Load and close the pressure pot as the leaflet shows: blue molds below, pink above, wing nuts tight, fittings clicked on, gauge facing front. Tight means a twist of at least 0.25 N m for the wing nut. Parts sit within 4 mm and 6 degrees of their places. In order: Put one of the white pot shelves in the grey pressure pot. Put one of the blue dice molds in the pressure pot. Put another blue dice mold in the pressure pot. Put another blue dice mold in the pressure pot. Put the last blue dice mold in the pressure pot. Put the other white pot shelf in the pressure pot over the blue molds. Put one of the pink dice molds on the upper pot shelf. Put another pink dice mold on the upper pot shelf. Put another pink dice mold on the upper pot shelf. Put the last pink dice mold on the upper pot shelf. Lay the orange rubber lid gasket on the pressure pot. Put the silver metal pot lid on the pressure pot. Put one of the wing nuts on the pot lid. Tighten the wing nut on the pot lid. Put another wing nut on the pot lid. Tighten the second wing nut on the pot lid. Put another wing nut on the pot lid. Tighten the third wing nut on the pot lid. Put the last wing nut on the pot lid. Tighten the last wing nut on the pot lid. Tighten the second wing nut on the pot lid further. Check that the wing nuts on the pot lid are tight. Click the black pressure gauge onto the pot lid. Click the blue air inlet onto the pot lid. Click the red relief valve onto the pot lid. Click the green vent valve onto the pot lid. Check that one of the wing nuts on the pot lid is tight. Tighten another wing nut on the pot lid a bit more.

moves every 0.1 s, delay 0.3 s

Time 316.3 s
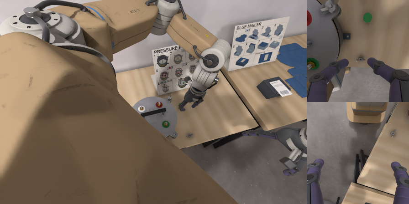C560 R595616270500600500443500582126t500426646i500574647e604534220 L548643324500600499591500543036t500527646i500474646e507549351 E555560

L510510482501451499500
L506516481501452499500
L504518481500452500500e509515483
L503519481500452500500e508515483
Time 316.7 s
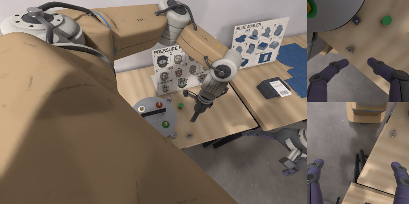C560 R595616270500600500443500582126t500426646i500574647e604534220 L554647316500600500530500595036t500527646i500474646e515555342 E555560

L503521481500451499500e505520483
L502524484500453499500
L502525489500457499500
L500526494500465500500
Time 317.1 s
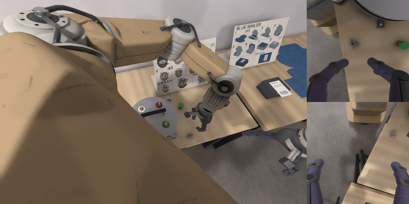C560 R595616270500600500443500582126t500426646i500574647e604534220 L556655309500600500468500595036t500527646i500474646e517560337 E555560

L500524497500473499500
L499518499501481499500
L499512499500488499500
L499505499500495499500
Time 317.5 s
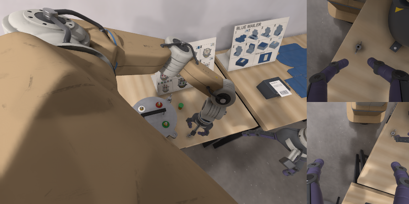C560 R595616270500600500443500582126t500426646i500574647e604534220 L557668305500600500418500557036t500527646i500474646e517572329 E555560

hold
L498499500500500500500
hold
L499498499
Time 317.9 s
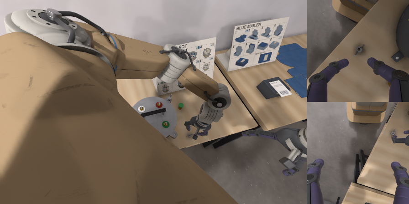C560 R595616270500600500443500582126t500426646i500574647e604534220 L557672305500600501412500548036t500527646i500474646e516575327 E555560

R499499499 L499498499
R499504499e499506502 L498502500e497510498
R499512499e499514502 L498511500e493524497
R498519499e499520501 L498519499e492533495
R499519499e499521501 L499520499e493533495
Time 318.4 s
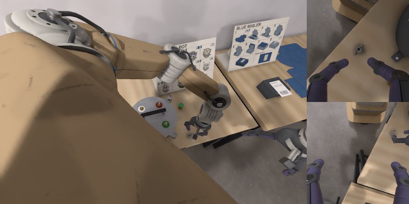C560 R596616270500600500443500582126t500426646i500574647e604535220 L557672305500600500412500548036t500527646i500474646e515576327 E555560

R499515499e499518501 L499515500e494529496
R499508499 L499507499e495520496
L499501499e497509496
hold
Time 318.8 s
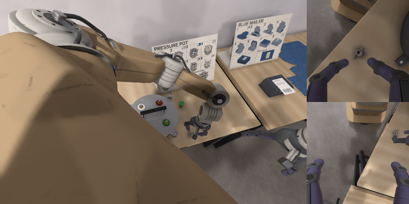C560 R595617270500600500443500582126t500426646i500574647e604536220 L557672305500600500412500548036t500527646i500474646e512582325 E555560

hold
hold
L499503499
L498507499
